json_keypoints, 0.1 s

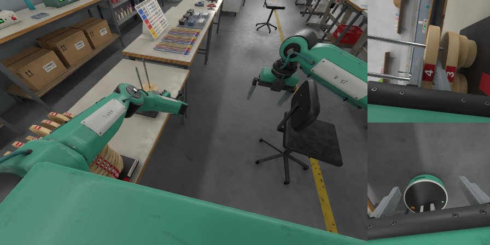R 611 -210 1054, 0 1 -100, -9 -100 -1, 110. L 764 351 843, 40 92 1, 0 1 -100, 20. Base. Camera 130 16 1457, 59 13 -80, 22 -98 0
{"right": {"points": [611.4, -210.9, 1173.6, 616.6, -145.4, 1054.0, 605.5, -275.0, 1053.3]}, "left": {"points": [716.3, 240.7, 842.8, 763.6, 351.1, 823.6, 763.7, 350.8, 863.3]}, "base": [0.0, 0.0, 0.000]}

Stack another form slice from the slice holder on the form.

{"right": {"points": [611.2, -210.8, 1173.7, 616.4, -145.5, 1054.0, 605.3, -275.0, 1053.5]}, "left": {"points": [716.3, 240.8, 842.4, 763.6, 351.2, 833.6, 763.6, 351.0, 853.6]}}
